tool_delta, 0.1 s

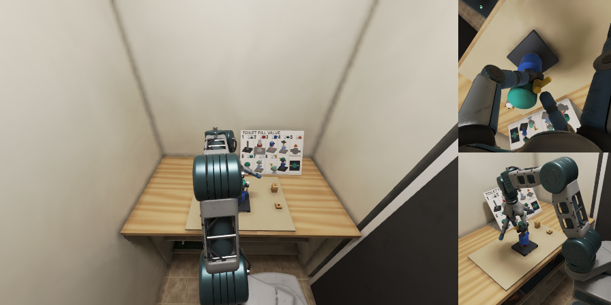R 24 565 516, 17 98 6, -4 -5 100, 31, tips 0 -25 157, 124 0 138, 0 25 158, -124 0 138. Base. Camera 755, 0 60 80, 100 0 0

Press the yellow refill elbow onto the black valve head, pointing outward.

R495501470496501501515t500488501i500500500m500512500r501500501 B500500500
